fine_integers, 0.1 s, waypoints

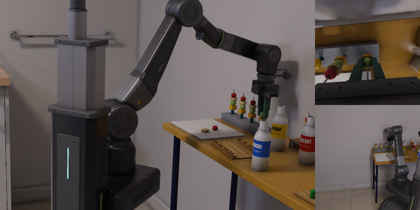R 492 -392 903, 0 0 -100, -65 -76 0, 22. Base. Camera -1405 -838 1352, 88 41 -22, 43 -90 4
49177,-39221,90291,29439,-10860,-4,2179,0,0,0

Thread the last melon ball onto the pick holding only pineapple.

49146,-39166,90383,29440,-10862,-3,3579,65,18,-2
